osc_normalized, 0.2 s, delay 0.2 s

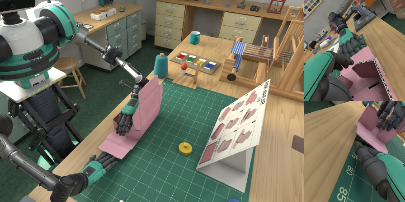R 554 -161 854, -3 22 -97, -10 97 22, 27, tips 56 104 74, 26 141 100, 5 150 106, -18 145 98, -40 123 85. L 525 67 934, 4 -32 -95, -14 94 -32, 96, tips 15 14 122, 21 -106 124, 4 -108 124, -12 -109 120, -27 -105 102. Base. Camera 949 -414 1615, -39 66 -64, 85 53 3

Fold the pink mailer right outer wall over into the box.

[0.000, 0.000, 0.000, 0.000, 0.000, 0.000, 0.46, 0.000, 0.000, 0.000, 0.000, 0.000, 0.000, 0.000, -0.025, 0.025, 0.000, 0.000, 0.000, 0.000, 0.000, 0.000, -0.003, 0.002, -0.053, 0.000, 0.000, 0.000, -1.00, 0.000, 0.000, 0.000, 0.000, 0.000, 0.000, 0.000, 0.000, 0.000, 0.000, 0.000, 0.000, 0.000, 0.000, 0.000, 0.000, 0.000, 0.000]
